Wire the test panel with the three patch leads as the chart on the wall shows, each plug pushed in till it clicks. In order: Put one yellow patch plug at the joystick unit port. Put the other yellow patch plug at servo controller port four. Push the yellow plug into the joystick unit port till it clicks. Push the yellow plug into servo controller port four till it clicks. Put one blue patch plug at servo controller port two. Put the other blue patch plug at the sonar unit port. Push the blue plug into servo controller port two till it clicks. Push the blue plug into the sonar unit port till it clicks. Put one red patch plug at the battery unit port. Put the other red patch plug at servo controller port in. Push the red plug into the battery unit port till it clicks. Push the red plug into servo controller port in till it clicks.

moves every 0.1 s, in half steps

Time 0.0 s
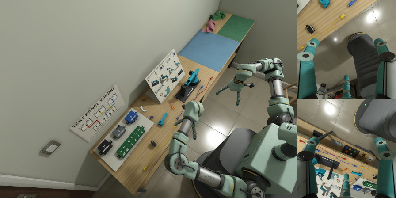C558 R624738400500600500435500424142t500418647i571541647m429541647e685703425 L548742346500600500565500576142t500582647i571459647m429459647e520691281

R501498496 L501498496
B502503500
B506509500
R497496497 B513519500
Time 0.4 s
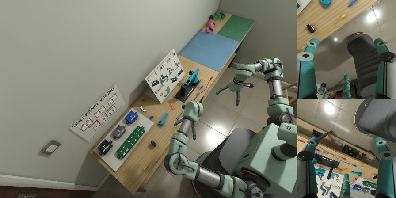C558 R623738399500600500435499424142t500418647i571541647m429541647e684703424 L546742345500600500565501576142t500582647i571459647m429459647e518691281

B520529500
B526538500
B531545499
B535551499
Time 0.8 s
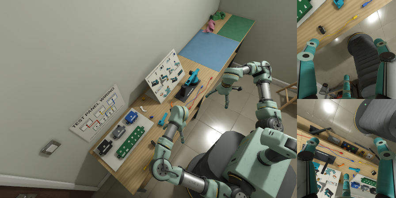C558 R602738394500600500435500424142t500418647i571541647m429541647e665703420 L525742340500600500565500576142t500582647i571459647m429459647e501692276

L504496499 B537554499
B538556500
B539557500
B538555500
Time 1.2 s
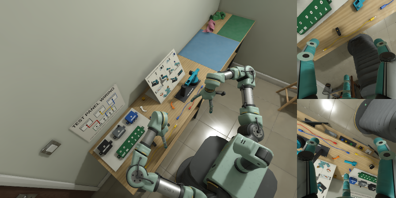C558 R576738387500600500435500424142t500418647i571541647m429541647e640703412 L499742333500600500565500576142t500582647i571459647m429459647e474691269

B536552500
B532547500
B527540499
B522532499
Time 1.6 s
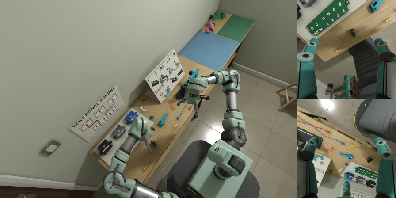C558 R555738381501600500435500424142t500418647i571541647m429541647e617703406 L478743327501600500565500576142t500582647i571459647m429459647e451691264

B516523500
B509513500
hold
hold
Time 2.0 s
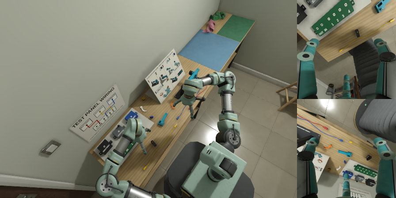C558 R548737379500600500435500424142t500418647i571541647m429541647e610703404 L471742325500600500565500576142t500582647i571459647m429459647e444691262

hold
hold
hold
hold
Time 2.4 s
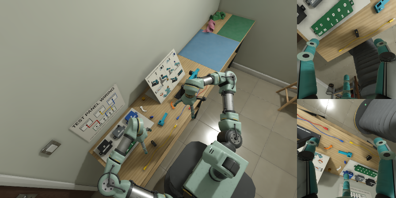C558 R549738379500600500435500424142t500418647i571541647m429541647e610703404 L472742326500600500565500576142t500582647i571459647m429459647e444691262

hold
hold
hold
L500500494502492501500t500492500i493504500m507504500
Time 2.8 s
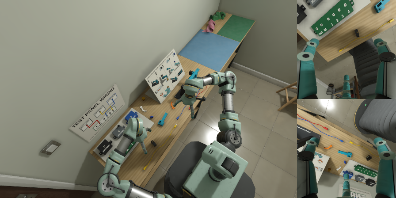C558 R549738379500600500435500424142t500418647i571541647m429541647e610703404 L472742326500600500565500576142t500582647i571459647m429459647e444691262

L499504490504484501500t500488500i489506500m511506500
L498510486506470500500t500489500i490506500m510506500
L499512484508462500500t500492500i491505500m509505500
R499498496 L499514482511458501500t500494500i490506500m510506500
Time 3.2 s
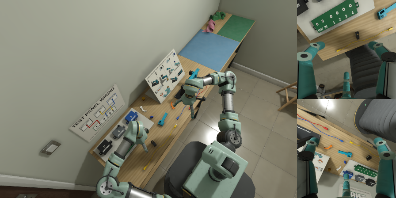C558 R548738379500600500435500424142t500418647i571541647m429541647e609703404 L471744324499600504550497586117t500567647i557467647m443467647e442694259

L501514483511456503500t500495500i490506500m510506500
L501514481511456501500t500494500i491505500m509505500
L501514483511456501500t500493500i490506500m510506500
L501516481511456501500t500492500i490506500m510506500
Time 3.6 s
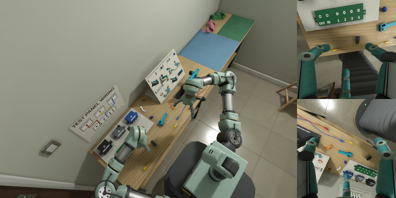C558 R548738379500600500435500424142t500418647i571541647m429541647e609703404 L471747322496599510525491596093t500559647i545474647m455474647e440698255

L501516483511456501500t500492500i490506500m510506500
L501516483511456501500t500491500i490506500m510506500
L501514481511456501500t500491500i490506500m511506500
L502514480511456503500t500492500i489506500m511506500
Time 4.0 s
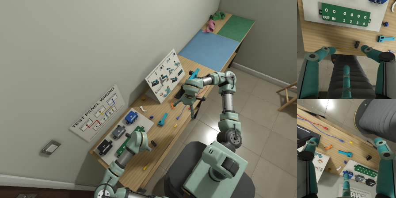C558 R548738379500600500435500424142t500418647i571541647m429541647e609703404 L471750319492599515498485599067t500548647i533481647m467481647e438702252

L502514480511456503500t500488500i489506500m511506500
L501516483511456501500t500488500i490506500m510506500
L501516481511456501500t500487500i495503500m505503500
L501516481511456501500t500487499i496502499m504502499
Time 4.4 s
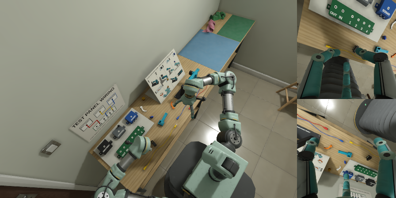C558 R548738379500600500435500424142t500418647i571541647m429541647e609703404 L471754316486597519471478593041t500533647i523487647m477487647e437706250

L501516483511456501500t500496499i495503498m505503498
L501514483511456501500t500489496i484509493m516509493
L503514482511456501500t500498499i498501499m502501499
L501514483511456503500t500489497i490506495m510506495
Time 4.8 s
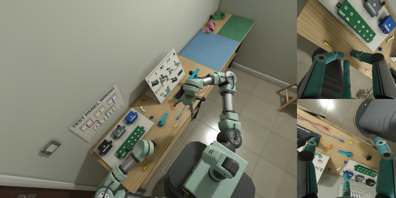C558 R548738379500600500435500424142t500418647i571541647m429541647e609703404 L471756314481596521450472582020t500524644i513492643m487492643e436709250

L501516483509456503500t500502502i508496503m492495503
L501518483509456503500t500499500i499500500m500500501
L504520484507456504500t500503502i508495504m491495504
L504522484506456506500
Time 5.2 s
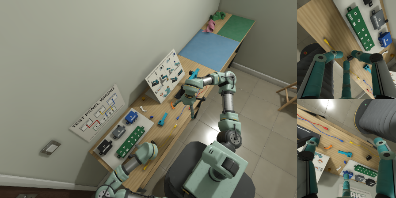C558 R548738379500600500435500424142t500418647i571541647m429541647e609703404 L471760311472594519428466561027t500523646i517490645m482490646e436711251

L504524484505456511500
L501524483504456513500
L501526483502456514500e515478543
L501526483498456515500e519464549
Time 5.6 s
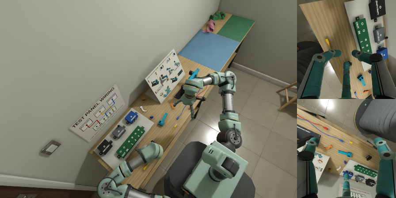C558 R548738379500600500435500424142t500418647i571541647m429541647e609703404 L471765308460591512417459538032t500524646i520488647m479488647e438710258

L504526484499458517500e525458555
L504528484497458518500e528466558
L504528484499458517500e530470558
L501528483497458518500e530480558
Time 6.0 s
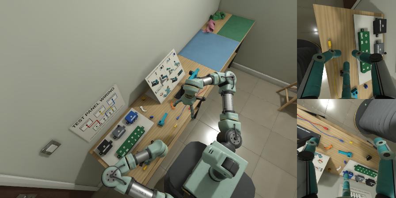C558 R549738380500600500435500424142t500418647i571541647m429541647e609703404 L471770305449586499415450517032t500524646i520488647m479488647e443703268

L502530485499458517500e530488556
L500532485497458518500
L500530485498458515500e528502550
L499530484498458515500
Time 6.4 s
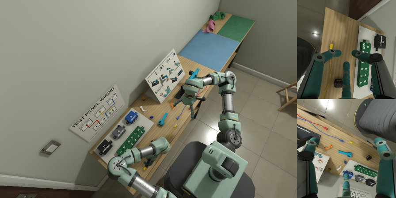C558 R548738379500600500435500424142t500418647i571541647m429541647e609703404 L471776303443580483419441496032t500524646i520488647m479488647e448702278

L497528484499458517500e521512542
L499530484497458518500
L500528485497458518500e522518539
L502530485499458517500
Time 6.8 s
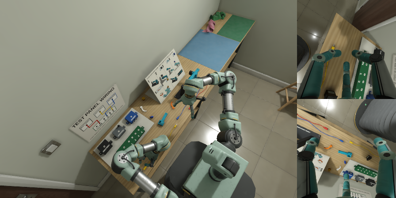C558 R548738379500600500435500424142t500418647i571541647m429541647e609703404 L470782300441573466430433476032t500524646i520488647m479488647e452705286

L500528485499458517500
L499528484499458517500
L499528484497458518500
L499530484497458518500
